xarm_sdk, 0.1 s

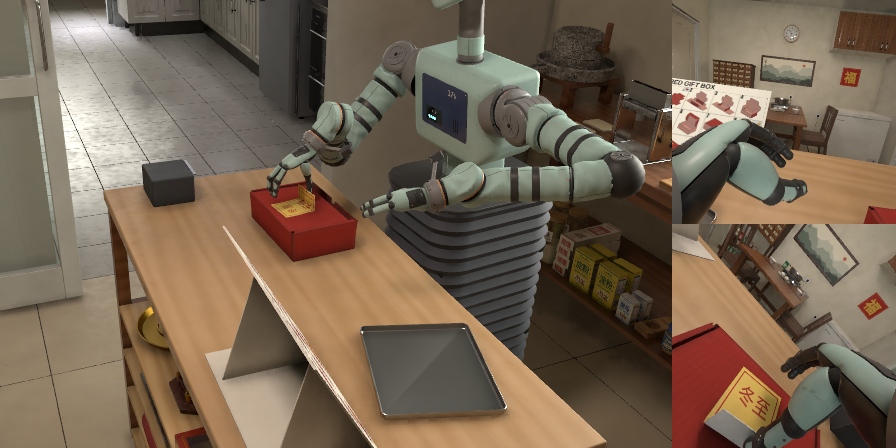R 512 -19 117, 13 0 -99, 99 -3 13, 78, tips 13 -10 102, 18 79 105, 4 80 105. L 476 282 202, 45 -72 -53, -89 -39 -21, 27, tips 13 -19 105, 18 -59 105, 3 -59 105. Base. Camera 1242 1450 877, -45 -77 -46, -87 48 5
right.set_servo_cartesian([511.9, -19.1, 117.1, 172.8, -0.1, 88.2])
right.set_gripper_position(818)
right.move_thumb(13.3, -10.5, 102.5)
right.move_index(17.9, 79.5, 105.5)
right.move_middle(3.8, 80.0, 105.2)
left.set_servo_cartesian([476.3, 282.0, 201.7, -158.1, -55.0, -84.5])
left.set_gripper_position(282)
left.move_thumb(12.8, -19.5, 104.9)
left.move_index(17.8, -58.6, 105.4)
left.move_middle(3.4, -59.0, 105.4)
base.move(0.0, 0.0, 0.0)

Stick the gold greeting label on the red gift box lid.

right.set_servo_cartesian([540.5, -21.8, 112.3, 177.1, -0.1, 88.2])
right.set_gripper_position(850)
right.move_thumb(13.3, -17.5, 100.5)
right.move_index(17.9, 87.5, 104.5)
right.move_middle(3.8, 90.0, 105.2)
left.set_servo_cartesian([476.5, 281.8, 201.6, -158.1, -55.0, -84.5])
left.set_gripper_position(281)
left.move_thumb(13.0, -19.3, 104.9)
left.move_index(17.7, -57.9, 105.4)
left.move_middle(3.4, -59.1, 105.4)
base.move(0.1, 0.1, 0.0)
